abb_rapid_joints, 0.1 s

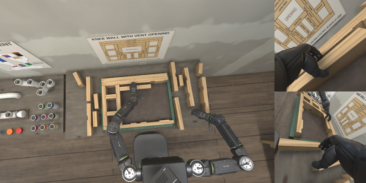R joints 80 94 -87 117 110 -53 -41, 401 -348 212, -1 -1 -100, 58 82 -1, 49, tips 13 9 104, 18 70 105, 4 70 106, -10 70 103, -23 71 92. L joints 76 26 -104 67 19 -38 88, 711 138 93, 34 -3 -94, -94 1 -34, 50, tips 13 -7 104, 17 -70 105, 3 -70 105, -10 -70 102, -23 -69 92. Torso joints 739. Base. Camera 386 135 1460, 20 -1 -98, -7 -100 0
T_ROB_R: MoveAbsJ [79.8,94.3,-87.2,117.1,110.3,-53.2,-40.7], vmax, fine, tool0;
T_ROB_R: g_MoveTo 48.5;
T_ROB_R: Set_thumb [12.7,8.7,104.2];
T_ROB_R: Set_index [18.1,69.6,105.4];
T_ROB_R: Set_middle [3.7,70.0,105.5];
T_ROB_R: Set_ring [-10.3,70.4,102.5];
T_ROB_R: Set_little [-23.2,71.3,91.8];
T_ROB_L: MoveAbsJ [75.5,26.2,-104.2,67.3,19.0,-37.6,88.4], vmax, fine, tool0;
T_ROB_L: g_MoveTo 50.3;
T_ROB_L: Set_thumb [12.7,-7.3,104.2];
T_ROB_L: Set_index [17.0,-70.2,105.4];
T_ROB_L: Set_middle [3.2,-70.2,105.1];
T_ROB_L: Set_ring [-10.3,-69.9,102.3];
T_ROB_L: Set_little [-22.6,-69.5,91.9];
Set_torso [738.5];
Set_base [0.0,0.0,0.0];

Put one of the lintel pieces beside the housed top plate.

T_ROB_R: MoveAbsJ [78.5,87.7,-88.0,114.2,112.8,-54.8,-49.3], vmax, fine, tool0;
T_ROB_R: g_MoveTo 48.8;
T_ROB_R: Set_thumb [12.6,8.4,104.9];
T_ROB_R: Set_index [18.1,69.8,105.4];
T_ROB_R: Set_middle [3.7,70.4,105.5];
T_ROB_R: Set_ring [-10.3,70.9,102.5];
T_ROB_R: Set_little [-23.4,71.4,91.8];
T_ROB_L: MoveAbsJ [76.0,23.8,-104.7,62.4,21.1,-35.1,86.8], vmax, fine, tool0;
T_ROB_L: g_MoveTo 49.1;
T_ROB_L: Set_thumb [12.6,-8.1,104.3];
T_ROB_L: Set_index [17.4,-70.1,105.4];
T_ROB_L: Set_middle [3.2,-69.8,105.1];
T_ROB_L: Set_ring [-10.2,-70.6,102.2];
T_ROB_L: Set_little [-22.6,-71.5,91.9];
Set_base [0.0,-0.2,0.0];
